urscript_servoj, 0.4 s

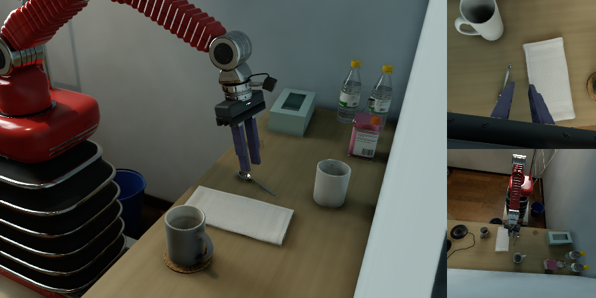R joints 0 49 64 -2 52 14, 799 -14 97, 24 -3 -97, -23 -97 -3, 32. Camera 1097 -804 602, -37 79 -49, 90 44 2
servoj([0.0074, 0.8626, 1.1210, -0.0362, 0.9136, 0.2518])
rq_move(192)

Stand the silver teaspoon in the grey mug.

servoj([-0.0374, 1.1108, 0.6948, -0.0298, 1.2097, 0.3573])
